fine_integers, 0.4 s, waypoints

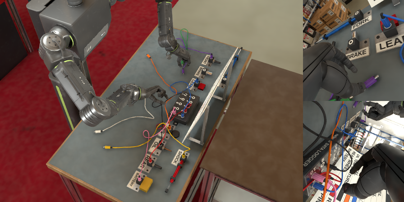R 459 25 111, 91 3 -41, -3 100 0, 11, tips 13 23 105, 12 56 105, 5 36 62, -8 34 55, -18 33 50. L 423 338 52, 0 0 -100, -89 -46 0, 13, tips 13 -22 105, 13 -57 105, 5 -37 62, -9 -34 55, -17 -33 50. Base. Camera 900 -897 1381, -31 55 -78, 89 46 -3
45873,2520,11055,-272,19918,178,1109,1256,2256,10453,1249,5633,10507,526,3616,6244,-828,3392,5533,-1785,3259,4988,42347,33785,5151,-26870,16240,73,1256,1311,-2152,10456,1292,-5663,10534,481,-3673,6243,-875,-3400,5550,-1744,-3266,4959,0,0,0

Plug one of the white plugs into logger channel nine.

34701,-7162,10576,-2705,23551,1075,1115,1242,2267,10452,1203,5617,10502,515,3648,6197,-829,3395,5488,-1742,3263,4928,42327,33741,5176,-26862,16234,81,1268,1294,-2134,10423,1220,-5704,10532,471,-3676,6179,-879,-3449,5515,-1769,-3311,4934,-7,-15,1
